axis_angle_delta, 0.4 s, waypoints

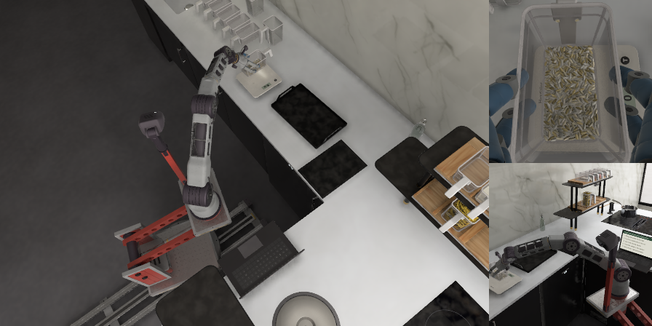R 819 666 1054, 62 18 -77, 29 -96 0, 80, tips 18 -49 147, 18 46 147, -18 45 147, -18 -47 147. Base. Camera 468 -773 2701, 5 46 -89, 93 -34 -12

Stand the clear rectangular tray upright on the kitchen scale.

position: 0.2 -1.1 -4.8; rotation: -0.05 0.02 -1.00 1.3; gripper: 6.5; thumb: 0.0 1.8 -0.1; index: 0.0 -3.2 -0.6; middle: 0.0 -3.1 -0.5; ring: 0.0 3.2 -0.5
base: 0.0 0.0 0.0
